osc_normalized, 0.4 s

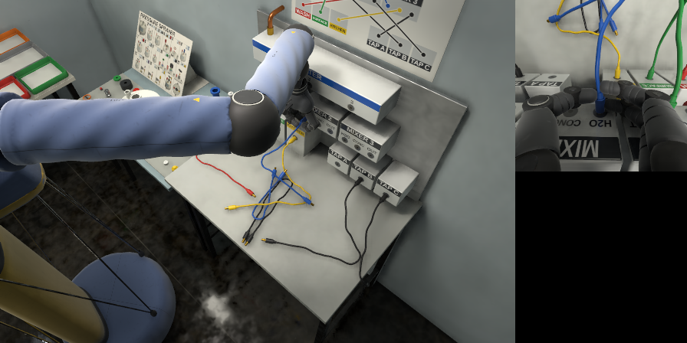R 911 -338 1016, 13 1 -99, -6 100 0, 5, tips 0 -17 159, 15 6 160, -15 15 160. Base. Camera 255 -969 1961, 35 49 -80, 76 -64 -6

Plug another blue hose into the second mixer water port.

[0.000, 0.000, 0.000, 0.000, 0.000, 0.000, 1.00, 0.000, 0.000, 0.000, 0.000, 0.000, 0.000, 0.000, 0.000, 0.000, 0.000, 0.000, 0.000]
